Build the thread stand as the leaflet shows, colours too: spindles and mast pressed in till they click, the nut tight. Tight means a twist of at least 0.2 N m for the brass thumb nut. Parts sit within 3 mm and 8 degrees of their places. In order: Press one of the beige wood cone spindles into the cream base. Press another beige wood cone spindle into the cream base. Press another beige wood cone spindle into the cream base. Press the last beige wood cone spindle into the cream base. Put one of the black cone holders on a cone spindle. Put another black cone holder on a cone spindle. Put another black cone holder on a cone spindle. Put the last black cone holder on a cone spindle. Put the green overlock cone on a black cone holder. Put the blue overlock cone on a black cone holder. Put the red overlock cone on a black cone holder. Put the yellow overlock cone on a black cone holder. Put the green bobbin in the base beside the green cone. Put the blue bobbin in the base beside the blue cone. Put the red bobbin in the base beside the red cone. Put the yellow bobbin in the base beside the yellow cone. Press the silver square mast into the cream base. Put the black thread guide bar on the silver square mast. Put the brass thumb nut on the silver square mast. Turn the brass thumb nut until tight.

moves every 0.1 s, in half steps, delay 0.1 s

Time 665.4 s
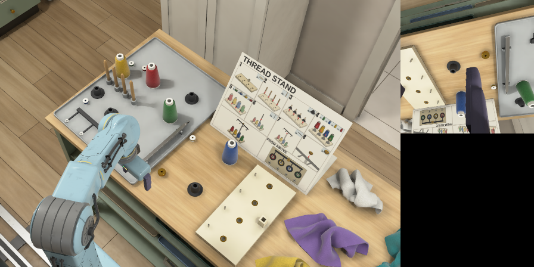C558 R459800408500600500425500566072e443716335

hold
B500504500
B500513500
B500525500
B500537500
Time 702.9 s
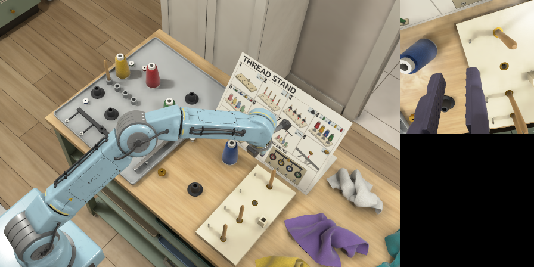C558 R554823439516597518572500431024e467764417

R416498566500464502500
R414498569500466502500
R416498568500466500500
R416498568500464500500
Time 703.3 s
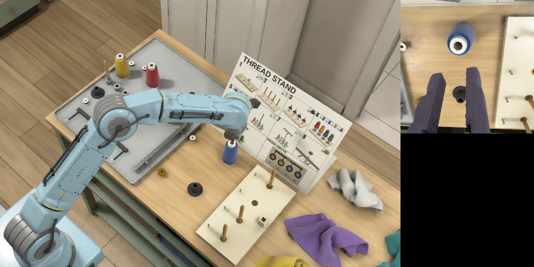C558 R535823454511597521588500453024e455755422

R418498566500466500500
R416498568500466502500
R416498568500464502500
R416498566500464500500
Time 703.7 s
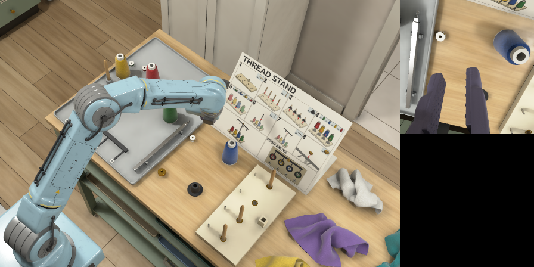C558 R516822469505597523598500479024e444749425

R414498567500464500500
R416496566500466500500
R416498566500466500500
R416500566500464500500
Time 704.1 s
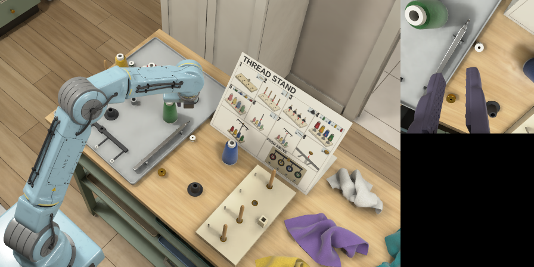C558 R498822483499597524600500505024e435745428

R416500566500464500500
R418498566500466502500
R416498566500466502500
R416500566500464500500
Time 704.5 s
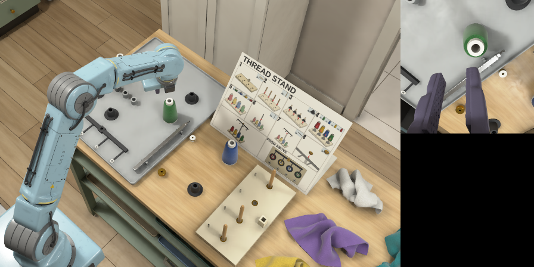C558 R479821498492597523595500532024e428745432

R416500568500464500500
R414500569500464500500
R416502566500466500500
R415500564500466500500
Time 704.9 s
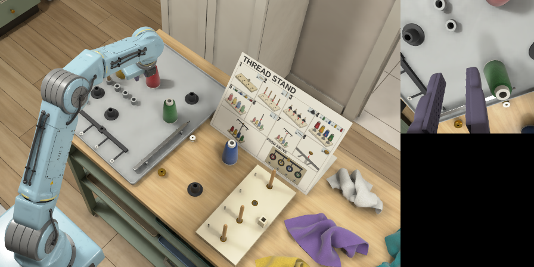C558 R460821513487597519582500557024e423748438

R416498566500464500500
R418498566500464500500
R416498566500464502500
R423500561502468502500
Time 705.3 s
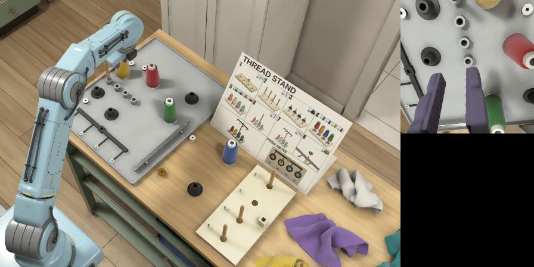C558 R441821527482597515564500577024e418755446

R434502553502472500500
R446506541500478500500
R460510531500484500500
R477518518500490500500
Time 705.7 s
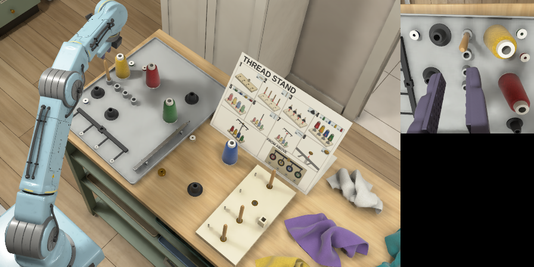C558 R428822538479597511548500588024e414765454

R487526510
R495532505500498500500
R498530502
R500522500
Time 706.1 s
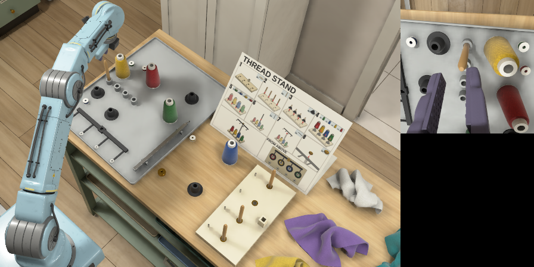C558 R425828540479597510544500590024e413769457

hold
hold
hold
R502526500
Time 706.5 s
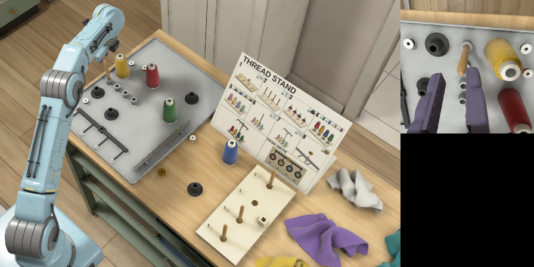C558 R425830540479597510544500590024e413770457

R502552500
R502560498
R499552496
R497538496
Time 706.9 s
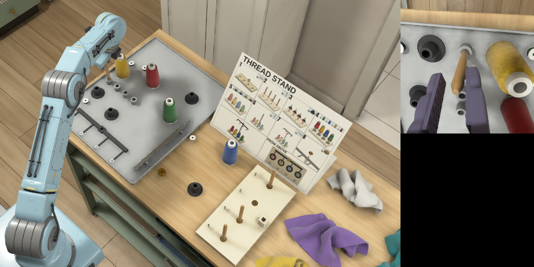C558 R425840539479597510544500590024e413772458

R497528496
R500512498
hold
R500500500
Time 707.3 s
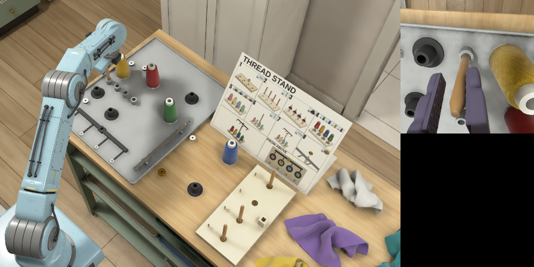C558 R425845539479597510545500590024e413773459

hold
R500500500500500500476
hold
hold
hold
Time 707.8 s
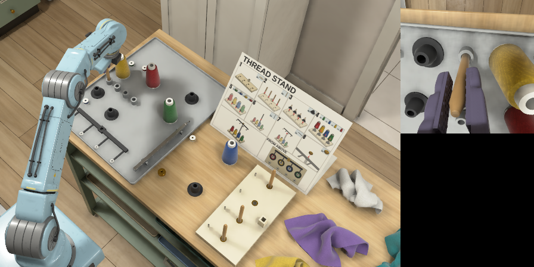C558 R425845539479597510545500590012e413773459

hold
hold
R500498500
R500480500
R502460502
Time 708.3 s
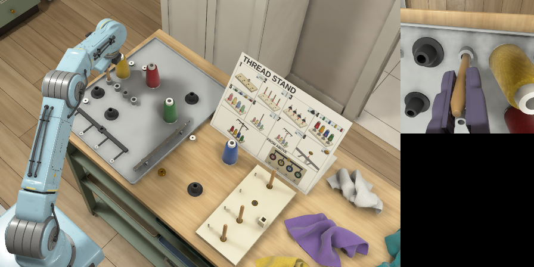C558 R425845539479597510545500590011e413773458

R502458502
R502470502
R500484500
hold
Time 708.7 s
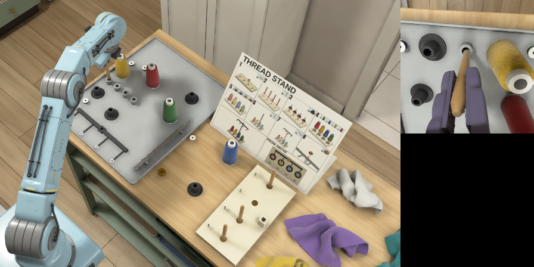C558 R425837539479597510544500590011e413771457

hold
hold
R516492483500492500500
R535486464500484500500
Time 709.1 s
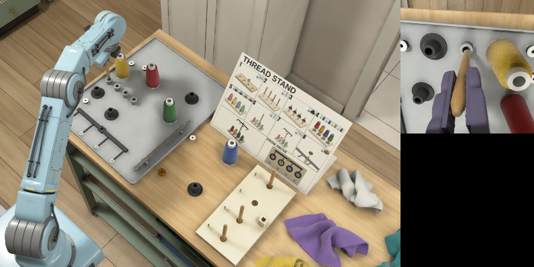C558 R426836539479597510544500590011e413770457

R555488442500474502500
R568496430500468500500
R573498425500466500500
R573496425500464500500
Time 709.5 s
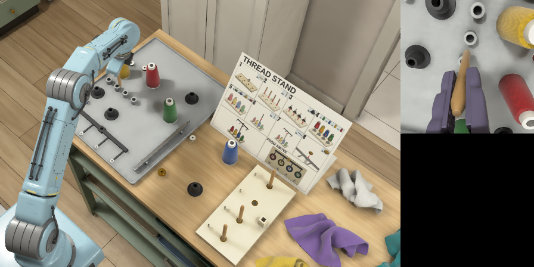C558 R439834526477597506524499597011e420763451

R575496423498464500500
R574498421498464500500
R575498423500464500500
R575498423500464500500
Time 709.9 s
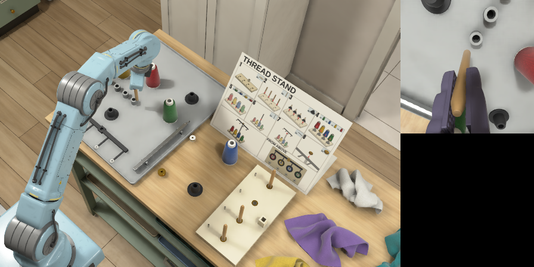C558 R455834509476597500497500600011e430757443

R577498423498464498500
R575498423498464498500
R575500423500464500500
R577498423500464500500
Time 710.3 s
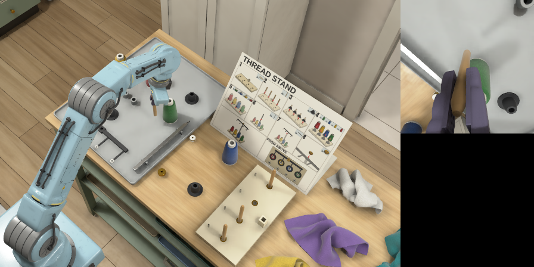C558 R472833492477597493469500595011e439753434

R577496423500464500500
R575496423500464500500
R575498425500464500500
R577500425500464498500
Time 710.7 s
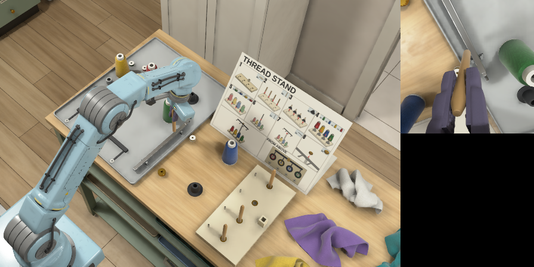C558 R489833475480597487444499583011e448752426

R575498425500466498500
R575496423500466500500
R577498425500464500500
R577500423498464500500
